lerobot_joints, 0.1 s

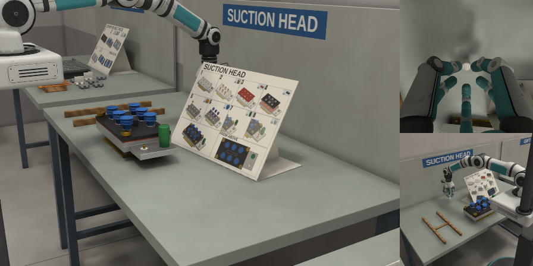R joints -8 75 44 0 60 145, 778 107 85, 0 -1 -100, -72 -69 0, 36, tips 0 -26 147, 25 -8 146, 16 22 147, -15 21 147, -25 -8 147. Torso joints 783. Base. Camera -186 -1327 526, 51 80 -31, 84 -54 0
{"j1.pos": -8.5, "j2.pos": 75.3, "j3.pos": 44.1, "j4.pos": -0.4, "j5.pos": 60.5, "j6.pos": 144.9, "grip.pos": 23, "thumb_x.pos": 0.0, "thumb_y.pos": -26.3, "thumb_z.pos": 146.6, "index_x.pos": 24.8, "index_y.pos": -7.9, "index_z.pos": 146.1, "middle_x.pos": 15.6, "middle_y.pos": 21.5, "middle_z.pos": 146.6, "ring_x.pos": -15.2, "ring_y.pos": 20.8, "ring_z.pos": 146.8, "little_x.pos": -24.9, "little_y.pos": -8.1, "little_z.pos": 146.6, "t1.pos": 783.3, "forward.pos": 0.0, "left.pos": 0.0, "turn_left.pos": 0.0}

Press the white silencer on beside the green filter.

{"j1.pos": -8.4, "j2.pos": 77.6, "j3.pos": 42.3, "j4.pos": -0.1, "j5.pos": 59.7, "j6.pos": 144.7, "grip.pos": 23, "thumb_x.pos": 0.0, "thumb_y.pos": -26.6, "thumb_z.pos": 147.1, "index_x.pos": 24.5, "index_y.pos": -8.1, "index_z.pos": 146.0, "middle_x.pos": 15.6, "middle_y.pos": 21.4, "middle_z.pos": 146.6, "ring_x.pos": -15.2, "ring_y.pos": 20.7, "ring_z.pos": 146.8, "little_x.pos": -24.8, "little_y.pos": -8.2, "little_z.pos": 146.6, "t1.pos": 783.2, "forward.pos": 0.1, "left.pos": -0.1, "turn_left.pos": 0.0}
